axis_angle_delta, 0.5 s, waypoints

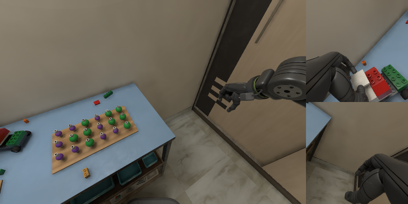R 432 -269 205, 0 -1 -100, 99 17 -1, 26, tips 13 13 105, 13 66 105, 5 37 62, -8 33 56, -18 33 50. L 367 681 116, 4 -25 -97, -99 -15 0, 17, tips 14 -17 91, 14 -57 92, 5 -37 56, -8 -35 50, -18 -34 45. Base. Head 0 46. Camera 132 1 525, 70 0 -72, 0 -100 0

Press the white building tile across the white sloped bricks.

right position: 0.0 0.0 0.0; rotation: 1.00 0.04 -0.03 0.1; gripper: 2.6; thumb: 0.0 0.0 0.0; index: 0.0 -0.1 0.0; middle: -0.1 0.0 0.0; ring: 0.0 0.0 -0.1; little: 0.0 0.0 -0.1
left position: 0.0 0.2 -1.2; rotation: -0.74 0.66 0.13 7.9; gripper: 1.5; thumb: 0.0 -0.1 -0.1; index: 0.1 0.3 -0.1; middle: 0.0 0.0 0.0; ring: -0.1 0.0 -0.1; little: 0.0 0.0 0.0
